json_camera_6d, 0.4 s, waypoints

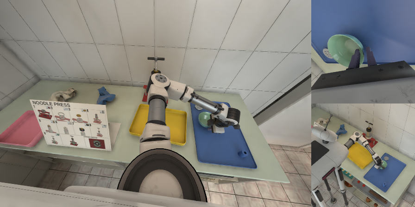R 352 152 680, 3 42 91, -10 90 -42, 20. Base. Camera 1477, 0 -64 -77
{"arm": {"position": [0.352, 0.152, 0.680], "rotation": [0.994, 0.082, -0.068, -0.103, 0.903, -0.416], "gripper": 0.020}, "base": [0.000, 0.000, 0.000]}

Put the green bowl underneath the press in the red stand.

{"arm": {"position": [0.352, 0.152, 0.680], "rotation": [0.994, 0.082, -0.069, -0.104, 0.903, -0.416], "gripper": 0.008}, "base": [0.000, 0.000, 0.000]}
